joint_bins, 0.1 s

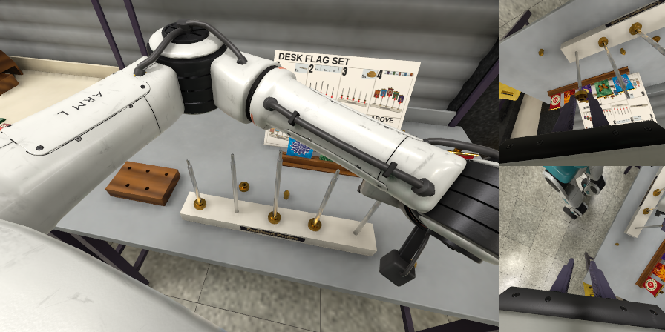R joints 133 81 -97 122 -64 115 -73, 300 -361 338, 0 1 -100, 87 50 0, 38. L joints 93 -2 -93 104 49 -97 103, 476 -90 224, 70 -2 -72, 3 100 0, 29. Torso joints 351. Base. Head 25 48. Camera 142 33 559, 61 28 -74, 42 -91 0

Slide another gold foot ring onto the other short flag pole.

128 128 128 128 128 128 128 76 127 128 127 128 127 128 128 2 128 128 128 128 128 128
